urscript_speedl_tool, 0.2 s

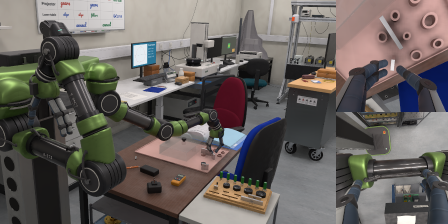R -343 325 883, 0 100 0, 88 0 -48, 126, tips 0 -75 146, 12 74 147, -12 74 147. L 302 784 1777, -9 100 -3, 94 10 34, 18, tips 0 18 145, 12 -17 147, -12 -17 147. Base. Camera 1586, 1 29 96, 100 -3 0

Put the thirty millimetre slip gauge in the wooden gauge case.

speedl(in_tool([0.000, 0.000, 0.000, 0.00, 0.00, 0.00]), a=5) # right
rq_move(0) # right
set_thumb([0.000, 0.000, 0.000]) # right
set_index([0.000, 0.000, 0.000]) # right
set_middle([0.000, 0.000, 0.000]) # right
speedl(in_tool([0.001, 0.004, 0.064, 0.00, 0.00, 0.00]), a=5) # left
rq_move(220) # left
set_thumb([0.000, 0.000, 0.000]) # left
set_index([0.000, 0.000, 0.000]) # left
set_middle([0.000, 0.000, 0.000]) # left
set_base([0.000, 0.000, 0.00])
